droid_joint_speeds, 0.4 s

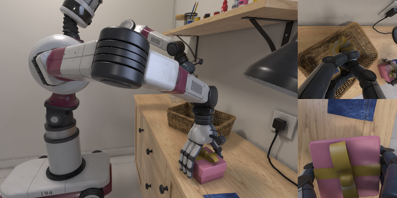R joints 120 57 54 94 89 72 27, 581 -427 27, 2 -17 -98, -99 -14 0, 119, tips 0 -69 145, 23 68 146, 0 67 146, -23 68 147. L joints 136 -4 48 69 -49 -37 137, 711 -106 213, 42 -35 -84, -23 -93 27, 0, tips 0 -7 140, 23 15 139, 0 -19 153, -23 15 139. Torso joints 150. Camera 289 -844 391, 22 93 -28, 98 -22 3

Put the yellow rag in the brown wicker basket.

[0.12, 0.01, 0.02, 0.05, 0.05, 0.12, 0.00, 0.06, 0.000, 0.000, 0.000, 0.000, 0.000, 0.000, 0.000, 0.000, 0.000, 0.000, 0.000, 0.000, -0.09, -0.07, -0.04, -0.09, 0.00, 0.05, -0.01, 1.00, 0.000, 0.000, 0.000, 0.000, 0.000, 0.000, 0.000, 0.000, 0.000, 0.000, 0.000, 0.000, 0.000]
